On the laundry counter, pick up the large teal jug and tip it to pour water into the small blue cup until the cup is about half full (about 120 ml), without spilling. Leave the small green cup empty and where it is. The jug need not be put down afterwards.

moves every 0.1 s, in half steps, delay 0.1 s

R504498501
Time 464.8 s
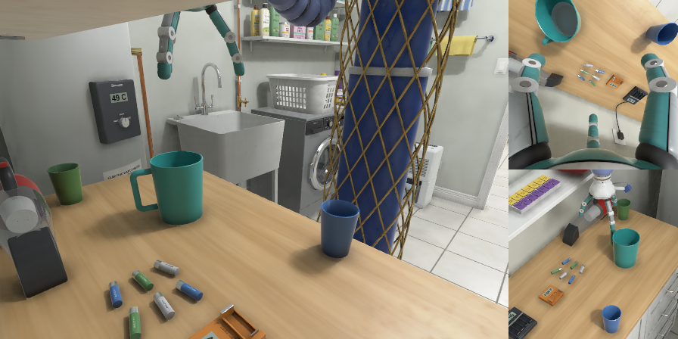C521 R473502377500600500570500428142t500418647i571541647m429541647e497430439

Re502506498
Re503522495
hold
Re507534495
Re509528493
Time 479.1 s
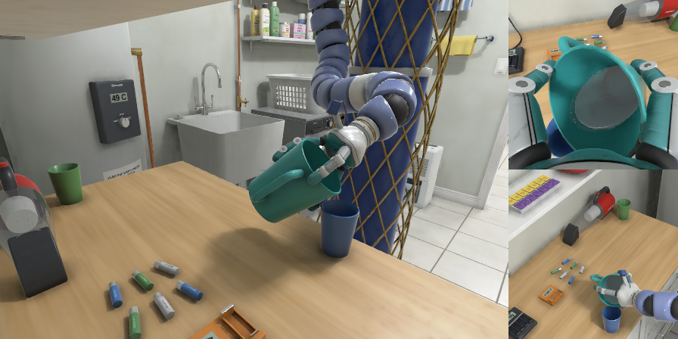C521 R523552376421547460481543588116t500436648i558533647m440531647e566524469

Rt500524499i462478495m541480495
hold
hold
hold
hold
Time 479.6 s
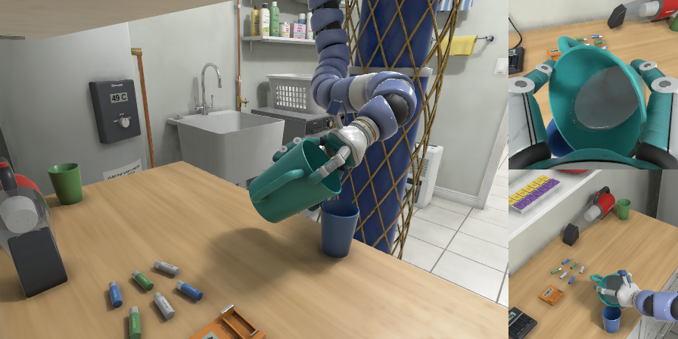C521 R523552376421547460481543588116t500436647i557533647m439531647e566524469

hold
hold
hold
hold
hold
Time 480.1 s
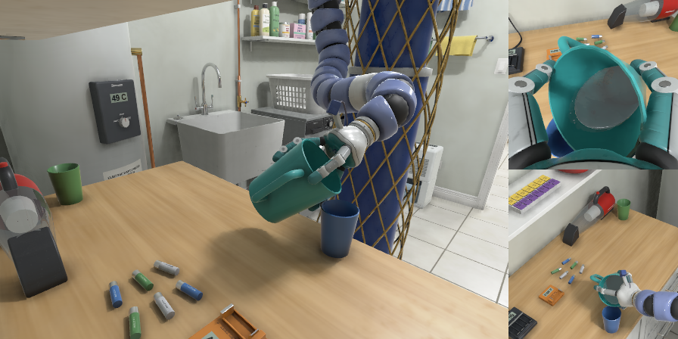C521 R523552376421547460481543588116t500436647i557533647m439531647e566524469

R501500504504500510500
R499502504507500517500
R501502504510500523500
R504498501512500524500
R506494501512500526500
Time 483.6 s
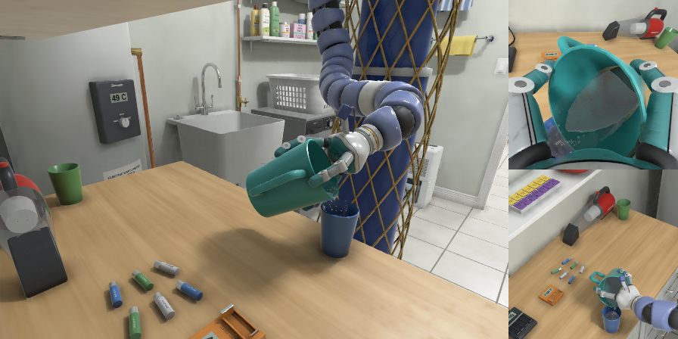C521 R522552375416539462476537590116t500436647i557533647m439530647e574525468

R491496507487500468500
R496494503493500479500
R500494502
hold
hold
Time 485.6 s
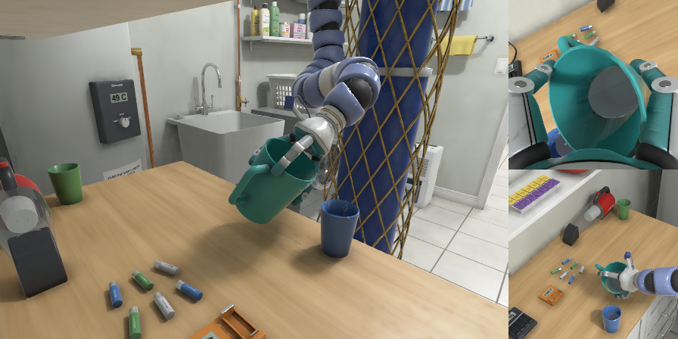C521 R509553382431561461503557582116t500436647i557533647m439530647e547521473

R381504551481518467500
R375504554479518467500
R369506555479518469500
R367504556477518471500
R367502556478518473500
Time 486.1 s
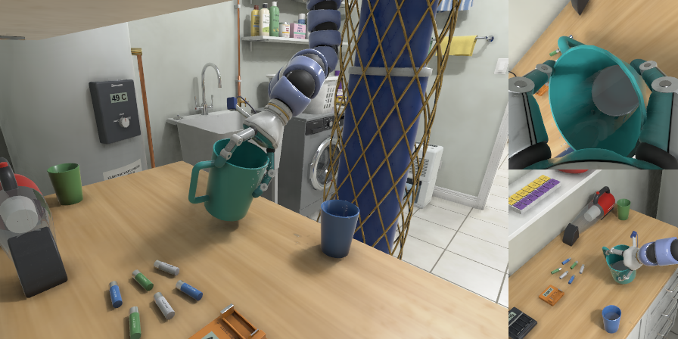C521 R486554392441570459526564572116t500436647i558533647m440531647e524520483

R367502556478516473500e398494571
R372506551480516475500
R384510547480514477500
R403520540483512482500
R426528530486508488500
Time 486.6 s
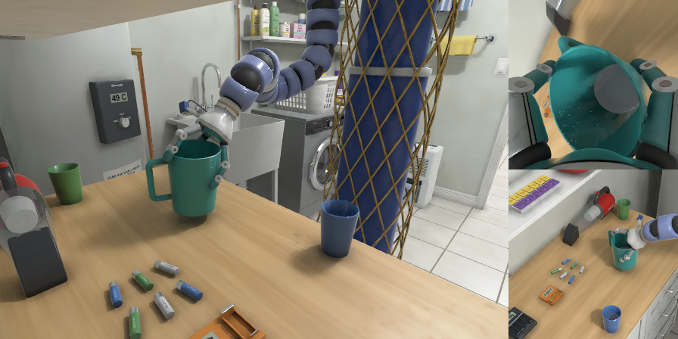C521 R461556401448573456545567559116t500436647i558533647m440531647e505520496

R451534520491506491500
R476534512
R491526506i460480495
R499520504
hold
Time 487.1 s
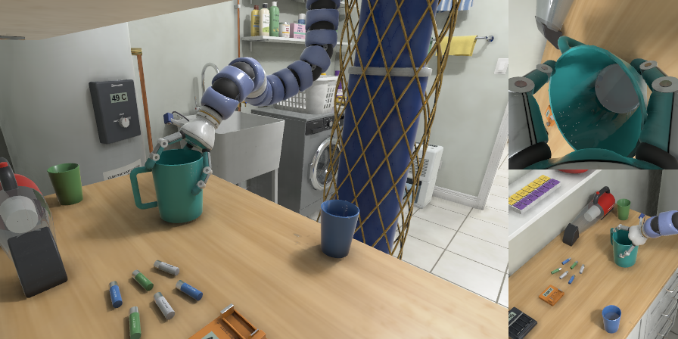C521 R452562404451573453550568553116t500436647i558533647m440531647e500523501

hold
hold
R504502499t500517500i472485499m529486499
Rt500505500i492496501m508496501
Rt500499500i501501500m499501500
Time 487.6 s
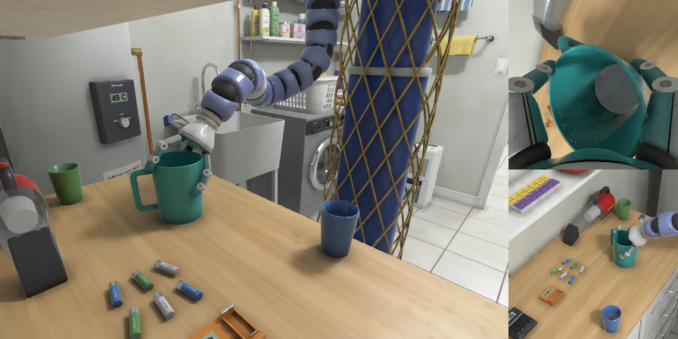C521 R452564404451573453551568553116t500436647i558533647m440530646e500524502

Rt500497500i503502500m497502500
Rt500495500i504503500m496503500
Rt500485500i512508500m489510500
Rt500484499i513509499m491509500
Rt500490499i511507498m495506500
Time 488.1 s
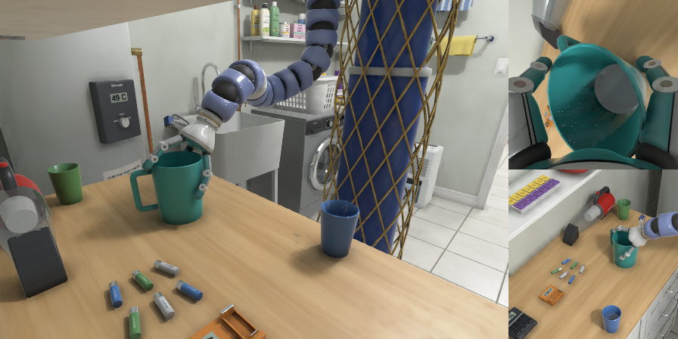C521 R452564404451573453550568553141t500423647i569539646m430537646e500524501

Rt500498500i505504499
hold
R502496502i499500501m501500500
R507490505i496498502
R514482512i496497502
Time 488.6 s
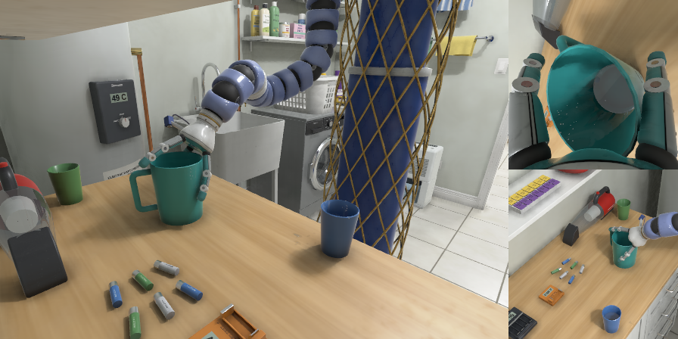C521 R452564404451573453550568553142t500418647i576545645m428540646e500524501

R521470519i496497501
R529458528
R538444534
R545432539
R550426545
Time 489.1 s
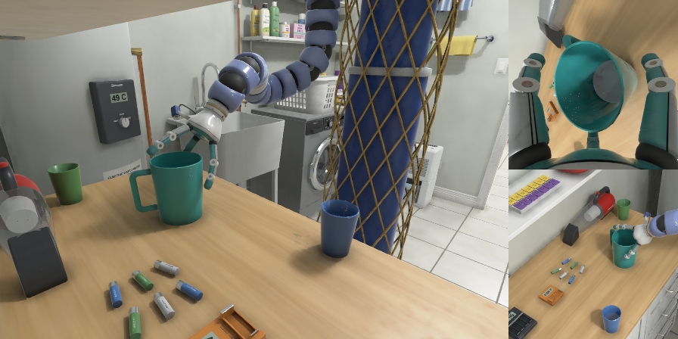C521 R457557409450573453550568553142t500418647i571541647m429540646e499522505

R550424545
R547430541
R538442534
R528458522
hold
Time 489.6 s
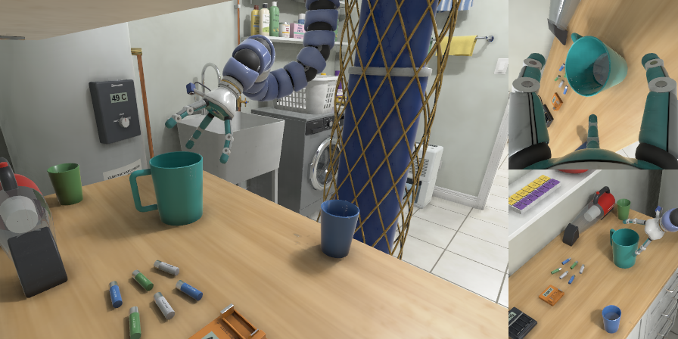C521 R465545417450573453550568553142t500418647i571541647m429540646e498516512

hold
hold
hold
hold
hold
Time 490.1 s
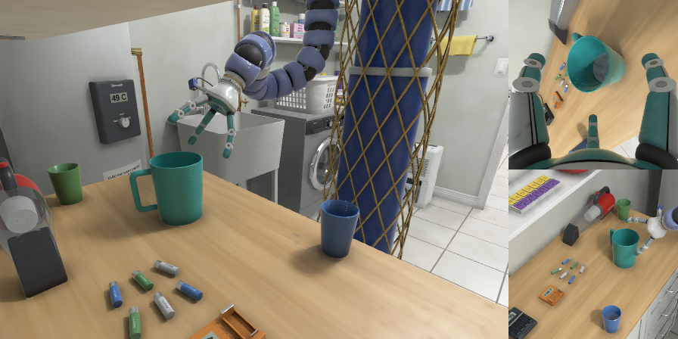C521 R466543418451573453550568553142t500418647i571541647m429540646e497515512

hold
R504498499
R506498497
hold
hold
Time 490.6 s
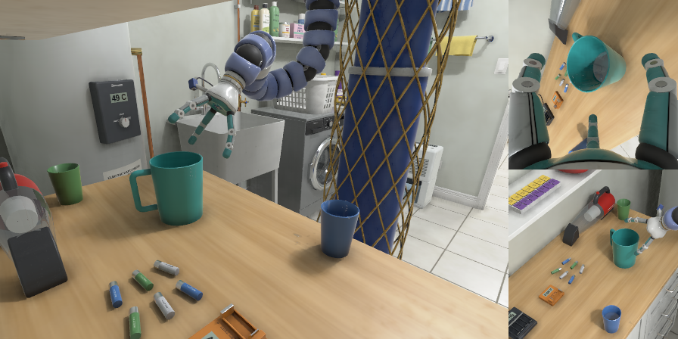C521 R466543418451573453550568553142t500418647i571541647m429540646e497515512

hold
hold
hold
hold
hold
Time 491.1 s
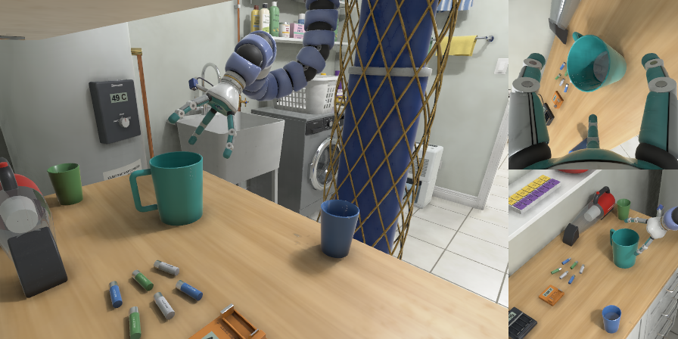C521 R466543418451573453550568553142t500418647i571541647m429540646e498515512

hold
hold
hold
hold
hold
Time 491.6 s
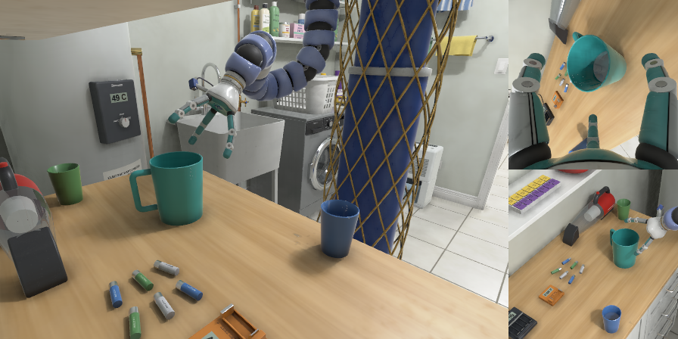C521 R466543418451573453550568553142t500418647i571541647m429540646e498515512

hold
hold
hold
hold
hold
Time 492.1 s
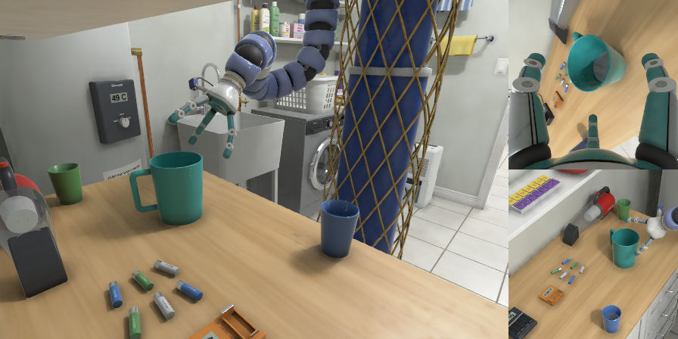C521 R466543418451573453550568553142t500418647i571541647m429540646e498515512

done
